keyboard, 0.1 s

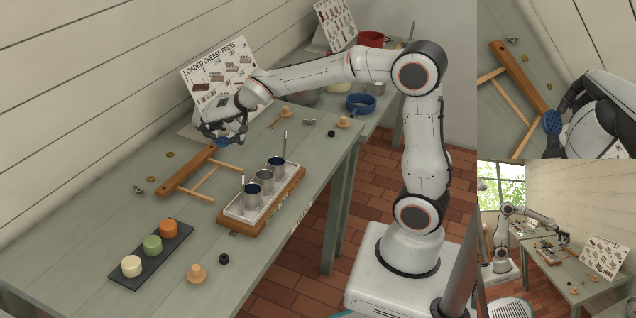R -49 803 1284, 9 93 34, -94 -4 35, 24, tips 23 34 155, 24 96 157, 9 64 90, -14 61 80, -31 59 72. Camera 1772, 0 56 83, 100 0 0

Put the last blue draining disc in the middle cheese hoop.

> d18 f1 s16 e1 x15
